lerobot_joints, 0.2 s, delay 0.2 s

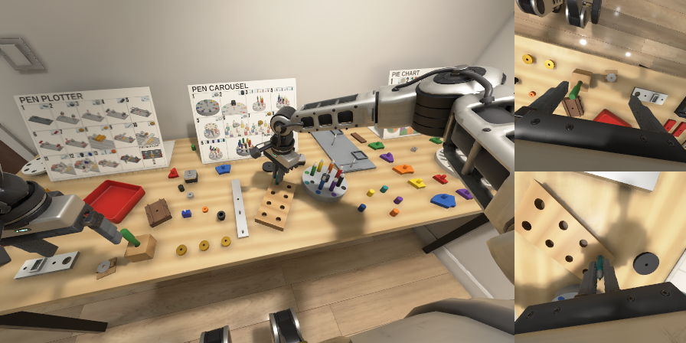R joints 94 31 -115 84 -84 67 -64, 500 -171 838, 0 0 -100, 91 42 0, 12. L joints 106 77 -112 128 -91 83 -129, 331 297 922, 0 0 -100, 0 100 0, 110. Torso joints 393. Base. Head -12 45. Camera 120 -17 1269, 69 -15 -71, -21 -98 0
{"right_j1.pos": 93.9, "right_j2.pos": 31.4, "right_j3.pos": -115.3, "right_j4.pos": 83.5, "right_j5.pos": -83.8, "right_j6.pos": 67.3, "right_j7.pos": -64.5, "right_grip.pos": 11, "left_j1.pos": 106.4, "left_j2.pos": 76.6, "left_j3.pos": -111.6, "left_j4.pos": 128.5, "left_j5.pos": -90.6, "left_j6.pos": 83.2, "left_j7.pos": -128.7, "left_grip.pos": 100, "t1.pos": 393.3, "forward.pos": 0.0, "left.pos": 0.0, "turn_left.pos": 0.0, "pan.pos": -12.0, "tilt.pos": 45.1}

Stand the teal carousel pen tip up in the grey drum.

{"right_j1.pos": 100.6, "right_j2.pos": 34.5, "right_j3.pos": -111.9, "right_j4.pos": 86.9, "right_j5.pos": -80.0, "right_j6.pos": 74.8, "right_j7.pos": -66.7, "right_grip.pos": 0, "left_j1.pos": 106.4, "left_j2.pos": 76.5, "left_j3.pos": -111.6, "left_j4.pos": 128.5, "left_j5.pos": -90.5, "left_j6.pos": 83.3, "left_j7.pos": -128.7, "left_grip.pos": 100, "t1.pos": 393.2, "forward.pos": -0.2, "left.pos": 0.0, "turn_left.pos": 0.0, "pan.pos": -12.0, "tilt.pos": 45.1}
